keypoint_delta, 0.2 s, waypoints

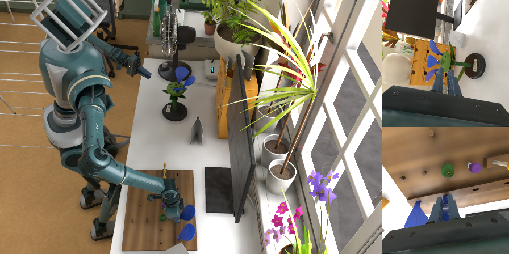R 14 1320 774, 17 98 1, -4 0 100, 13. L -158 1165 1511, 84 24 -48, -21 97 12, 11. Base. Camera 2111, 4 71 70, 100 -6 0

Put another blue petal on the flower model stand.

R499495500499499504500500495 L500500500 B500500500
